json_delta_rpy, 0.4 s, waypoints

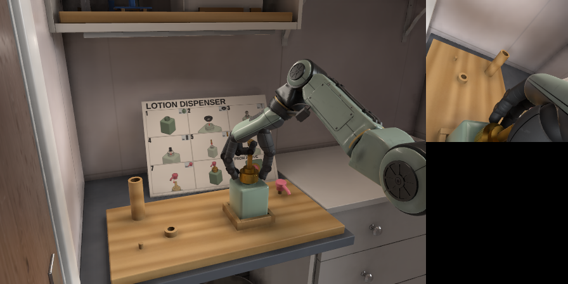R 693 -143 150, 1 -1 -100, 78 63 0, 48, tips 20 22 149, 31 89 150, 8 89 150, -13 48 79. Base. Camera 180 410 497, 72 -61 -34, -65 -76 -1

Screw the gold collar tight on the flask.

{"arm": {"position": {"x": -0.3, "y": 0.7, "z": -0.4}, "rotation": {"roll": 0.4, "pitch": 0.3, "yaw": -2.7}, "grip": 0.37, "thumb": {"thumb_x": -0.7, "thumb_y": 2.8, "thumb_z": 0.1}, "index": {"index_x": 0.0, "index_y": -4.9, "index_z": 0.0}, "middle": {"middle_x": 0.0, "middle_y": -4.9, "middle_z": 0.0}, "ring": {"ring_x": 0.0, "ring_y": 0.2, "ring_z": -0.2}}, "base": {"forward": -0.2, "left": 0.0, "turn_left": 0.0}}
